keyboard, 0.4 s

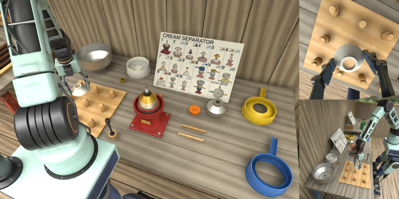R -401 693 732, 0 100 1, 96 0 29, 79. Base. Camera 815, -5 73 68, 100 7 0

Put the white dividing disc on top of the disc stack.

> d83 r40 s27 x8
